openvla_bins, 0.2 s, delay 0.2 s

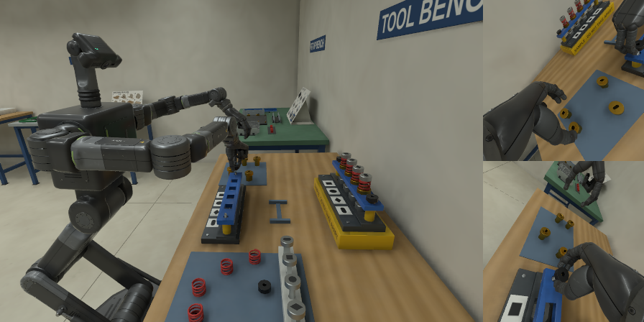R -27 21 1096, 5 93 36, 35 -35 87, 24, tips 16 28 124, 24 66 125, 7 67 125, -10 43 56, -22 42 51. L -16 -126 1315, 4 94 34, -93 -9 36, 66, tips 15 -6 124, 24 -87 126, 6 -88 126, -10 -40 66, -21 -39 60. Base. Camera 1359, -4 -94 -35

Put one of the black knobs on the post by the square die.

128 131 129 128 128 127 24 128 128 128 128 128 128 128 128 128 128 128 128 128 128 128 128 128 128 128 128 128 176 128 128 128 128 128 128 128 128 128 128 128 128 128 128 128 128 128 128
